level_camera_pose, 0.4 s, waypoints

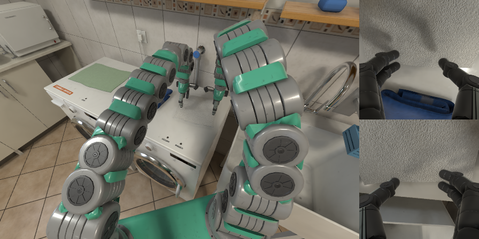R 211 599 621, 0 100 3, 30 -3 95, 68, tips 0 -43 146, 12 42 146, -12 42 146. L 24 596 681, 1 100 3, -31 3 -95, 67, tips 0 43 146, 12 -42 147, -12 -42 147. Camera 639, 0 75 66, 100 0 0
R553650405500600503530497595068t500500500i500500500m500500500 L506649420501600503469503405067t500500500i500500500m500500500

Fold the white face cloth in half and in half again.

R553655405500600500531500595068 L506654420500600500470500405067
